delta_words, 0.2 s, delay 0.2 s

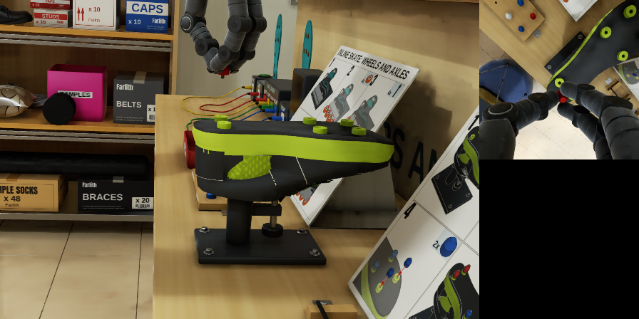R -21 86 857, 6 100 -5, 77 -8 -64, 0, tips 0 -12 176, 15 10 178, -15 8 177. Base. Camera 359, 2 26 97, 100 -7 0

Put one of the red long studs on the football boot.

R right 1 down 21 tipright 1t500506497i500495498m500498499 B500500500
